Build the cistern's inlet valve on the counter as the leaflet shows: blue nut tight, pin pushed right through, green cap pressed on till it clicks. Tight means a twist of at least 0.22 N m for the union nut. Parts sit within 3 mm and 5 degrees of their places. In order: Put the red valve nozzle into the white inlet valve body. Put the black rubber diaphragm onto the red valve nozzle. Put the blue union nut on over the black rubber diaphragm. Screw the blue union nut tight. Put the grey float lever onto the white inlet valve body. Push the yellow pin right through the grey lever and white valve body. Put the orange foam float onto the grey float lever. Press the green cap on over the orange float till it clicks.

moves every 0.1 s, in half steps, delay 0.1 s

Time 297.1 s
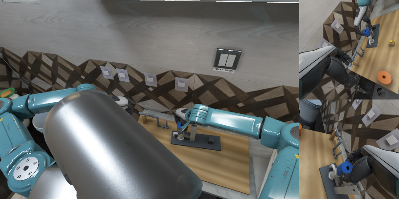C547 R523677368500600500464500593036t516520625i524571625m506571625e588609302 L457656372500600500420500441046t515484625i524422626m507423625e366605340

R500510500
R500510500
R500510500
R500510500
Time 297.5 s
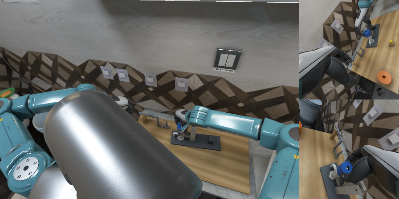C547 R523680368500600500464500593036t517520625i524571625m506571625e587611302 L457656372500600500420500441046t515484625i524422626m507423625e366605340

R500508500
R500506500
R500504500t500519495
hold
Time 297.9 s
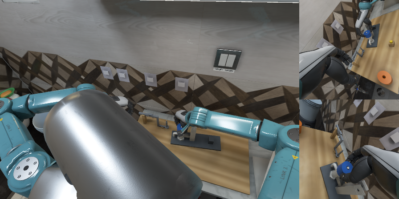C547 R523681368500600500464500593036t516520624i524571625m506571625e587612302 L457656372500600500420500441046t515484625i524422626m507423625e366605340

hold
R500502500500508500500
R500502500500520500500
R500504500500536500500
R500504500500554500500e481514515
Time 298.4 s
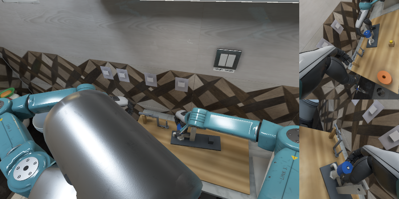C547 R523681368500600500474500597036t515520624i524571625m506571625e586614303 L457656372500600500420500441046t515484625i524422626m507423625e366605340

R500504500500570500500
R500504500500582500500
R500504500500588500500e442524539
R500504500500588500500
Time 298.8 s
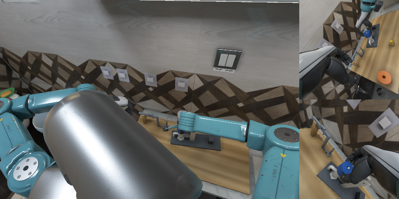C547 R523681368500600500526500596036t514520624i524571625m506571625e578618309 L457656372499600500420500441046t515484625i524422626m507423625e366605340

R500504500498578499500t503519496
R500504500498566499500
R500504500500548500500e460510518
R500504500500530500500
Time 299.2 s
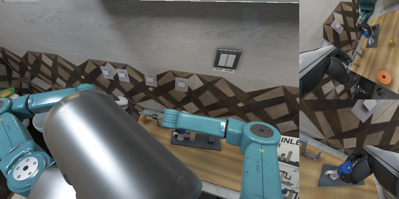C547 R523681368500600500572500570036t514520624i524570625m506571625e567622314 L457656372499600500420500441046t515484625i524422626m507423625e366605340

R500504500498516499500
hold
hold
R500500500
